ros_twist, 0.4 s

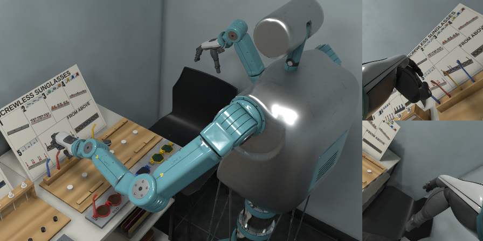R 486 -201 309, 0 0 -100, 100 0 0, 96, tips 15 -12 123, 21 106 124, 4 106 125. L 597 455 168, 48 9 -87, -85 -18 -49, 10, tips 18 -29 106, 18 -64 108, 6 -44 74. Base. Camera -411 990 1264, 49 -58 -65, -72 -69 7

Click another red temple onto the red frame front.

right_twist: {linear: {x: 0.000, y: 0.000, z: 0.000}, angular: {x: 0.00, y: 0.00, z: 0.00}}
right_gripper: {position: 0.096}
right_thumb: {thumb_x: 0.000, thumb_y: 0.000, thumb_z: 0.000}
right_index: {index_x: 0.000, index_y: 0.000, index_z: 0.000}
right_middle: {middle_x: 0.000, middle_y: 0.000, middle_z: 0.000}
left_twist: {linear: {x: 0.026, y: 0.001, z: -0.037}, angular: {x: -0.01, y: -0.01, z: -0.01}}
left_gripper: {position: 0.010}
left_thumb: {thumb_x: 0.000, thumb_y: 0.000, thumb_z: 0.000}
left_index: {index_x: 0.000, index_y: 0.000, index_z: 0.000}
left_middle: {middle_x: 0.000, middle_y: 0.000, middle_z: 0.000}
cmd_vel: {linear: {x: 0.000, y: 0.000}, angular: {z: 0.000}}
